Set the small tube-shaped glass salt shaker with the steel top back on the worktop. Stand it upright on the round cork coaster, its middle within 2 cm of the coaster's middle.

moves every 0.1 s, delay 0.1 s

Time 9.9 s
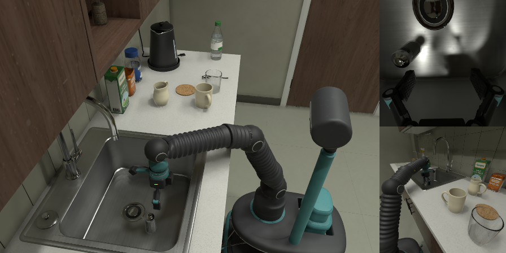C540 R477729428500600500517500599096e560696471

hold
R500499500500499500500
R500498500
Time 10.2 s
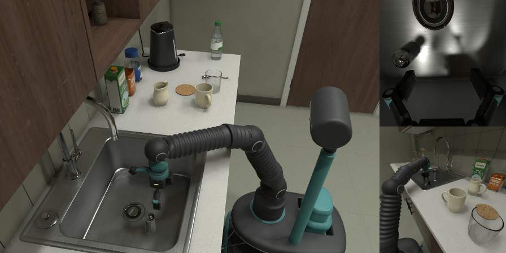C540 R477729428500600500517500599096e560696471

R500497500500497500500
R500496501500495500500
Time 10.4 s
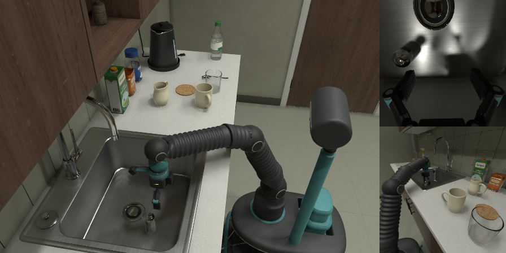C540 R477729428500600500515500599096e560696471

R500495500500493500500
R500493500500492500500
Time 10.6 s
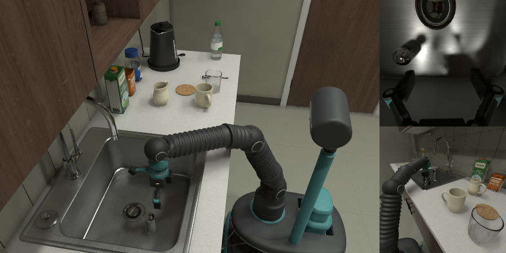C540 R477728429500600500511500599096e560696471

R500493498500490501500
R499493497500489501500
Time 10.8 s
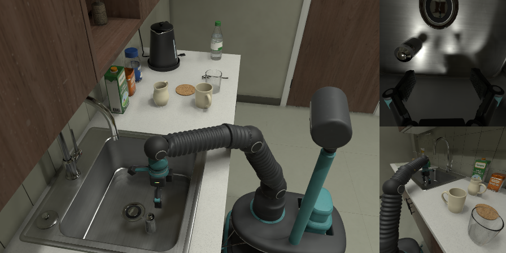C540 R477727428500600500507500600096e559696470

R498493496500488502500
R498494496500487503500
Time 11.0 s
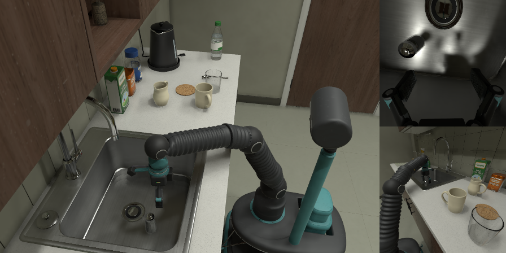C540 R477725428499600500496500600096e559696470

R498494494499486504500
R497496493499486504500
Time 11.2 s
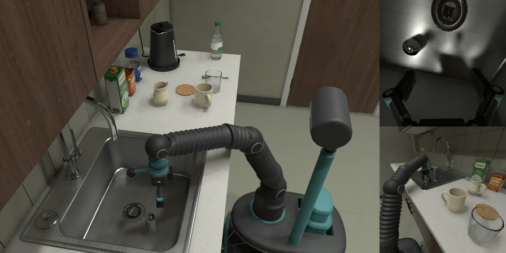C540 R476724427496600500486500599096e559697469

R497497493499485505500
R497498492499485506500
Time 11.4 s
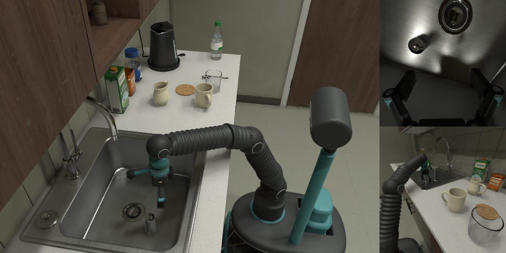C540 R475723425494600499476500597096e560696469

R498499492498485506500
R497500491497484505500
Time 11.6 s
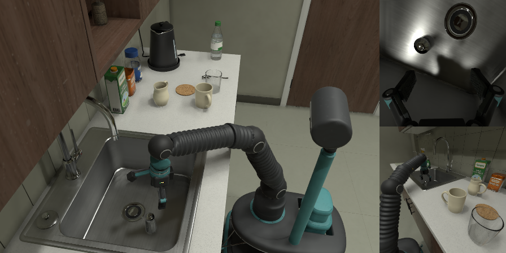C540 R475723423489599497465499594096e561696469

R497500492497484505500
R496501491497485506500
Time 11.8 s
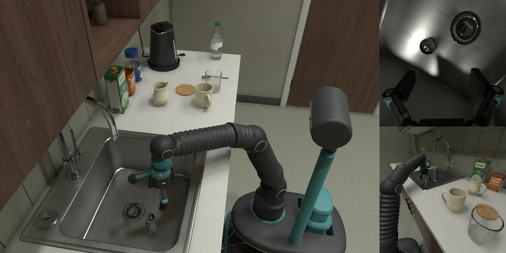C540 R474723421486599493454500589096e562695470

R497501491496486506500
R497501492496486505500
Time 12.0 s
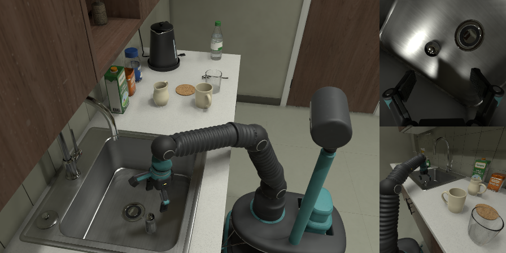C540 R473723419483598489445500584096e564694470

R497501493496487504500
R497502492496488504500
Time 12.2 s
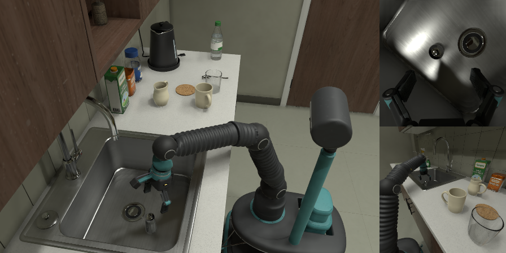C540 R473723418482597486439500579096e565694471

R498502493497489504500
R498502493497490504500
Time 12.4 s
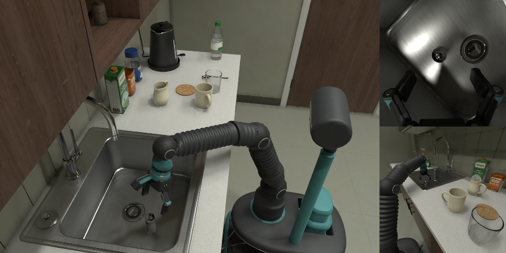C540 R472724416480596481430500572096e565693472

R498502494497491503500
R499502495497493502500
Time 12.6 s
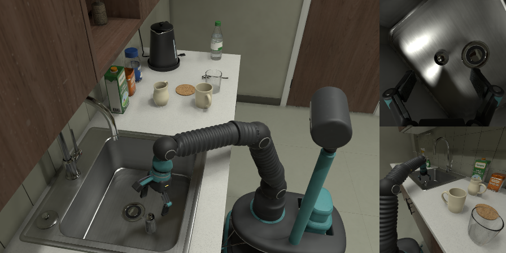C540 R472724415479595478425499567096e566693472

R499501497498495501500
R500501498498496501500
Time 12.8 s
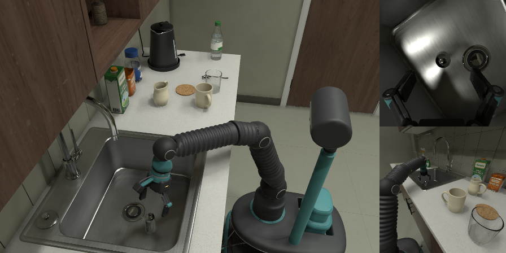C540 R472725414479594475422500563096e566693473

hold
hold
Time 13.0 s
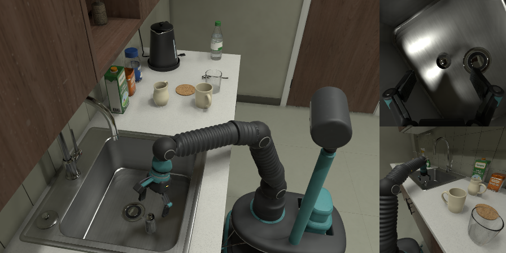C540 R471725413479594473421500561096e566693473

hold
R500501500
R499503499500500500494
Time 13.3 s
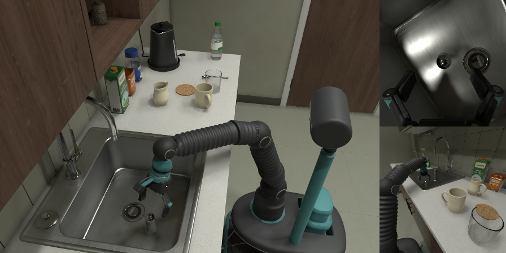C540 R472725413479594473421500561096e567693473

R499506498
R499508498500500500489
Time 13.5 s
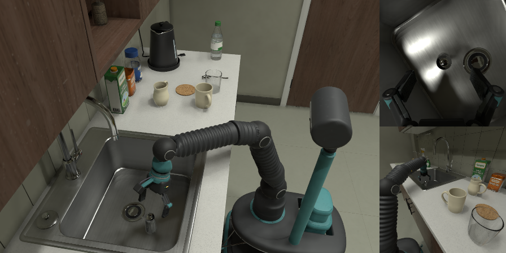C540 R471726413479594473421500561096e567693473

R498510498
R497512498500500500487
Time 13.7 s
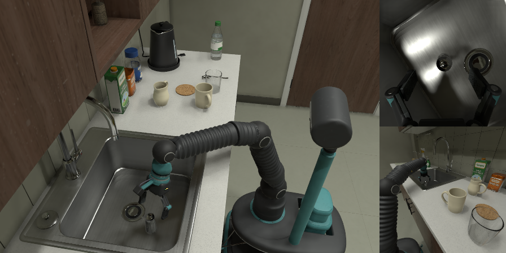C540 R471728413479594473421500561087e567693473

R497513497
R497513497500500500496
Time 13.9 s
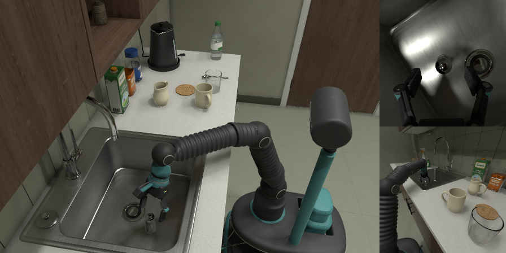C540 R470731412479594473421500561080e566693473

R497514497
R497514497500500500495
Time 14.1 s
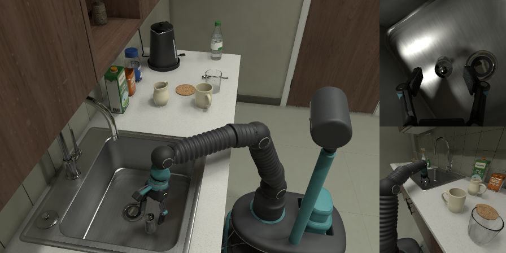C540 R470733411479594473421500561075e566693472

R498513497
R498513497
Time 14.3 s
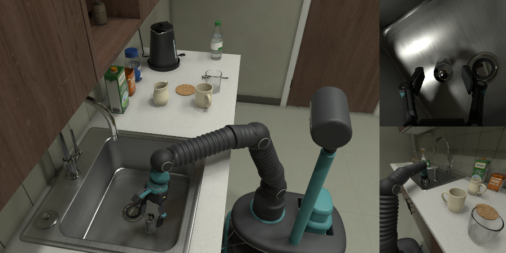C540 R469736411479594473421500561070e565693472

R498511498
R498509498
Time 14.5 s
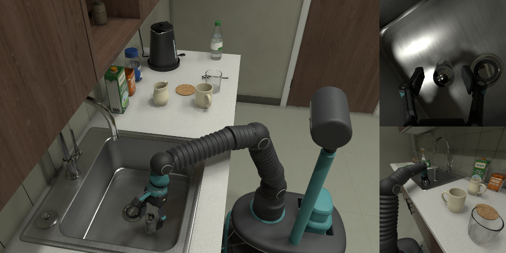C540 R469739410479594473421500561070e565693472

R499506499
R499504499
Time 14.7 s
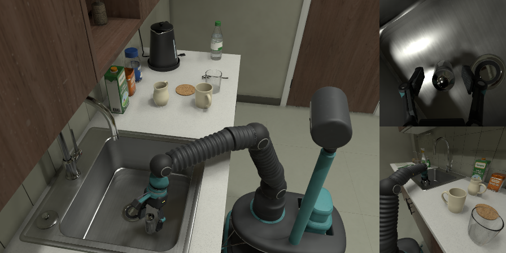C540 R468741409479594473421500561070e565694472

hold
R500501500
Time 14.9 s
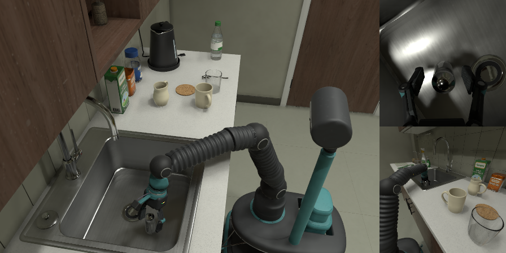C540 R468742409479594473421500561070e565694471

R500500500500500500465
hold
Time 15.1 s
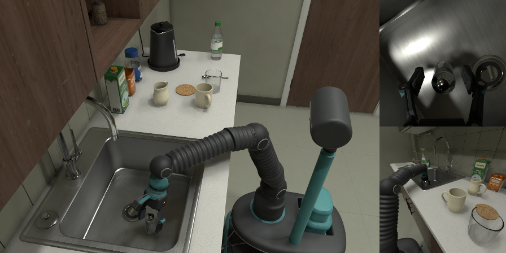C540 R468742409479594473421500561070e565694471

hold
hold
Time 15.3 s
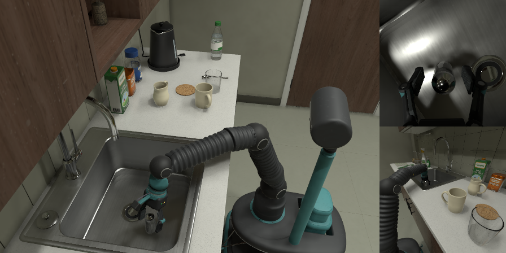C540 R468742409479594473421500561069e565694471

hold
hold
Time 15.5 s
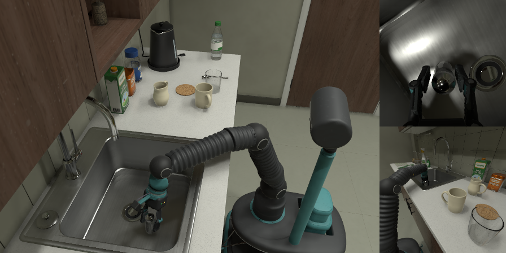C540 R468742409479594473421500561039e565694471

hold
hold
R500500500500500500496
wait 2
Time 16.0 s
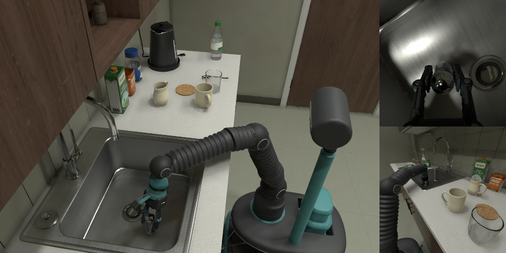C540 R468742409479594473421500561038e565694471

hold
hold
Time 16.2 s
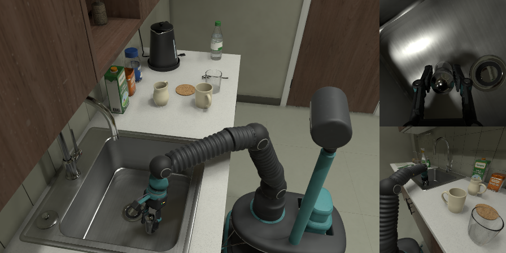C540 R468742409479594473421500561038e564694471

hold
R500498500
R500496500
R501493501
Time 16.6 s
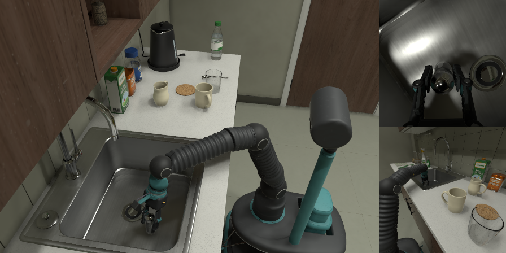C540 R468741409479594473421500561038e564694471

R501491501
R500487501
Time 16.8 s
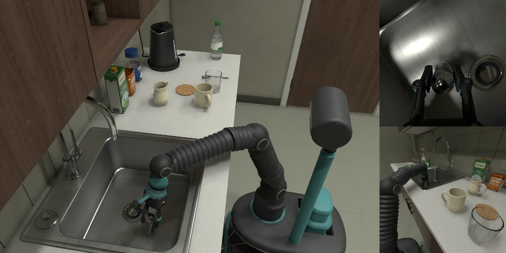C540 R468741409479594473421500561038e565694471

R500484501500501500500
R501481502
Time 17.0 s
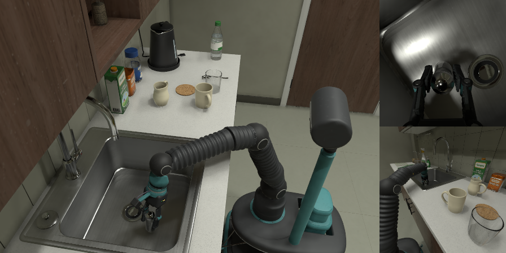C540 R468738409479594473421500561038e564694471

R501478502500502500500
R501475503500502500500
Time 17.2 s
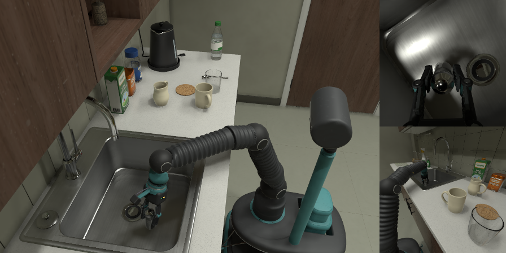C540 R468734410479594473421500562038e564694471

R502472505500503500500
R503469507500504500500
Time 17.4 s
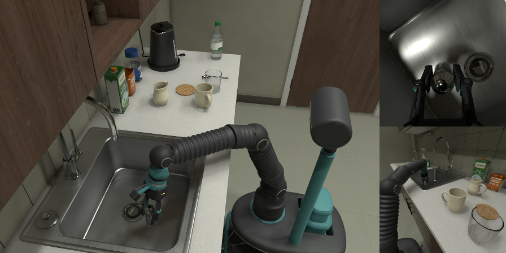C540 R469729410479594474422500563038e564694471

R503467509500505500500
R504467511500505500500
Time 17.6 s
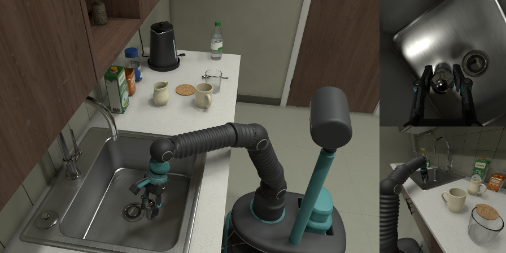C540 R469722412478594474424500565038e564694471

R505467513500506500500
R505468515500507500500
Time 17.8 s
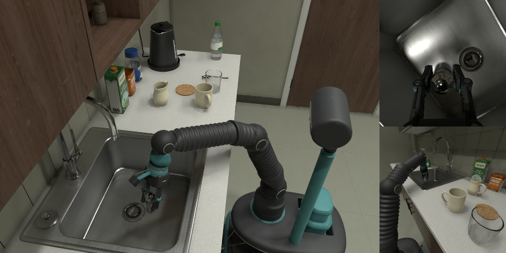C540 R470716414477594475427500568038e563694471

R506470518500507500500
R507471522500507500500
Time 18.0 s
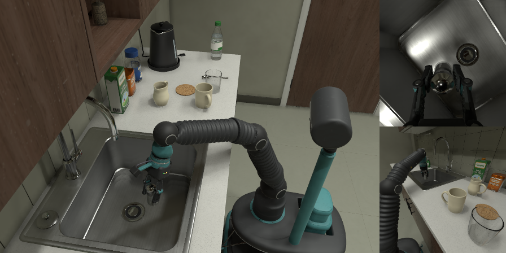C540 R471709417475594476430500572038e563694471

R508471525500507500500
R507473527500508500500
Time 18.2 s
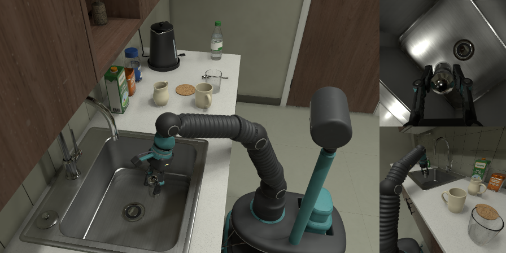C540 R472703421474594477434500575038e563694473

R507475528500508500500
R508477530500508500500
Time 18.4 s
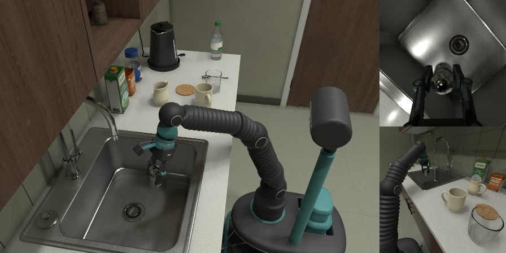C540 R474697427473594479438500579038e564693474

R508479530500509500500
R507482531501509500500
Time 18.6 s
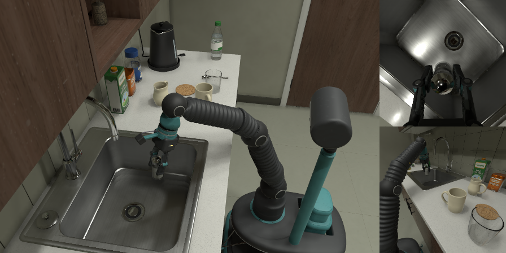C540 R476692433472594480443500582038e565693476

R507485531501509500500
R507486532500509500500
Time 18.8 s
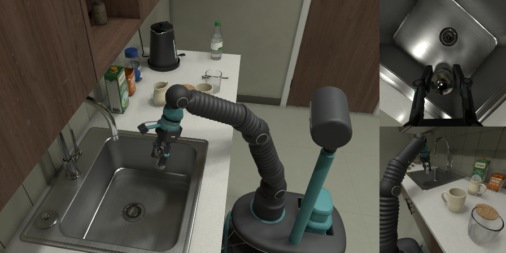C540 R477688440470594482448500586038e566692478

R508486533500509500500
R507487535500509500500
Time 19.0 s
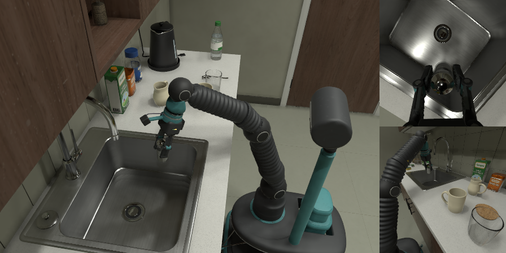C540 R479685446469594484454500589038e568691480

R507487536501509500500
R507488536501509499500
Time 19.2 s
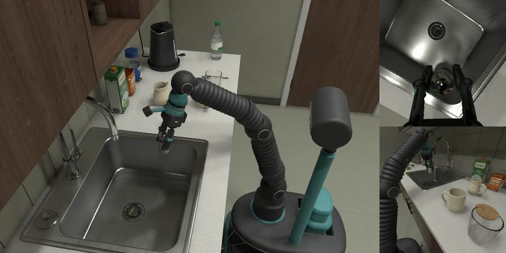C540 R480682454468594486460500592038e569690482

R507490536500510499500
R508491537500510500500
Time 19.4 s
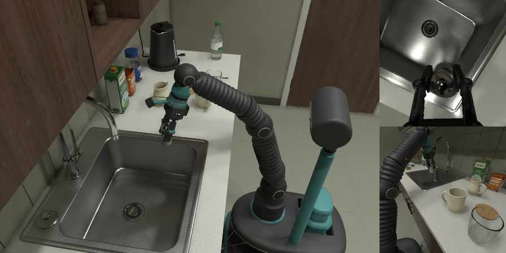C540 R482680461468594489466500594038e570690484

R508491537501509501500
R507493536501509500500
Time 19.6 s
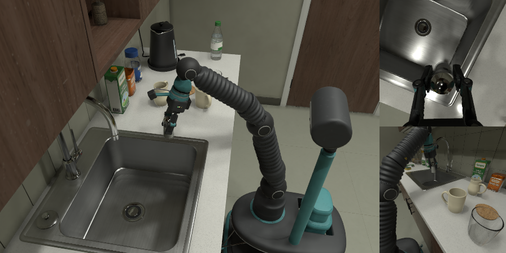C540 R483678469467594490473501596038e572689487

R506495536500510500500
R505496536500510500500
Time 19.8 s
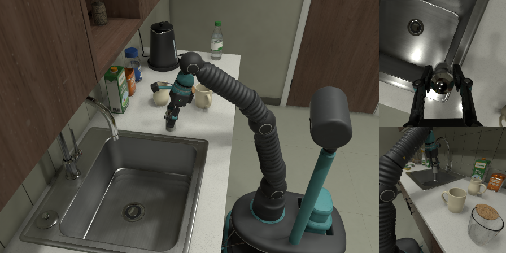C540 R485676477466594493479500598038e574689489

R505496537501509500500
R505497537501509500500
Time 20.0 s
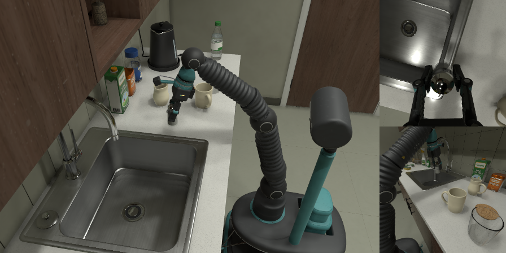C540 R486675484466594495487500599038e575688491

R505496537500510500500
R505497537500510500500
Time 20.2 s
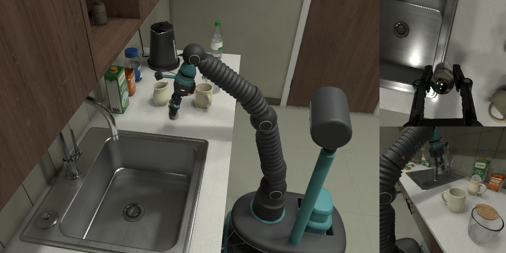C540 R487675490466594497491500600038e576688493

R505497537501510500500
R506497537501509500500
